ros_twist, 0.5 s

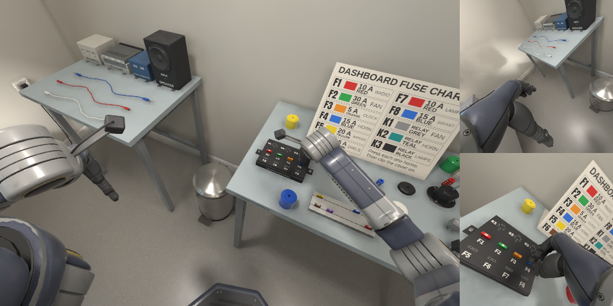R 579 -162 54, 2 0 -100, 95 -31 2, 0, tips 15 43 124, 24 49 125, 6 48 123, -10 40 60, -21 40 54. L 301 337 234, 8 -5 -100, -58 -82 0, 96, tips 15 12 123, 21 -106 124, 4 -106 125, -13 -107 122, -28 -104 102. Base. Camera 104 15 627, 63 11 -77, 17 -99 0

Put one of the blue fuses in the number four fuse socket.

right_twist: {linear: {x: -0.010, y: -0.006, z: 0.049}, angular: {x: 0.00, y: 0.00, z: 0.00}}
right_gripper: {position: 0.000}
right_thumb: {thumb_x: -0.003, thumb_y: -0.036, thumb_z: 0.010}
right_index: {index_x: 0.003, index_y: 0.026, index_z: 0.006}
right_middle: {middle_x: 0.002, middle_y: 0.028, middle_z: 0.005}
right_ring: {ring_x: -0.001, ring_y: -0.003, ring_z: 0.003}
right_little: {little_x: -0.001, little_y: 0.001, little_z: 0.001}
left_twist: {linear: {x: 0.003, y: 0.000, z: -0.001}, angular: {x: 0.00, y: 0.00, z: 0.00}}
left_gripper: {position: 0.096}
left_thumb: {thumb_x: 0.000, thumb_y: 0.000, thumb_z: 0.000}
left_index: {index_x: 0.000, index_y: 0.000, index_z: 0.000}
left_middle: {middle_x: 0.000, middle_y: 0.000, middle_z: 0.000}
left_ring: {ring_x: 0.000, ring_y: 0.000, ring_z: 0.000}
left_little: {little_x: 0.000, little_y: 0.000, little_z: 0.000}
cmd_vel: {linear: {x: 0.000, y: 0.000}, angular: {z: 0.000}}
